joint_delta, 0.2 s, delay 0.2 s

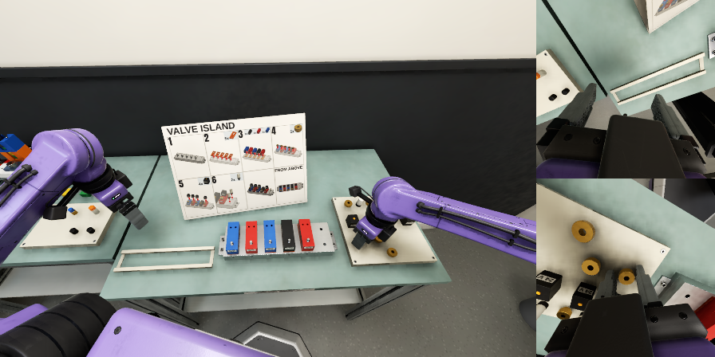R joints 102 50 66 114 -63 -87 -144, 449 -182 33, 0 0 -100, -79 62 0, 34. L joints 134 114 64 132 -33 -147 62, 312 437 147, 0 0 -100, -32 -95 0, 92. Torso joints 709. Base. Head 14 49. Camera 126 19 603, 64 16 -75, 25 -97 0

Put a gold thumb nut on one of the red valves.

R500501499502499500501482
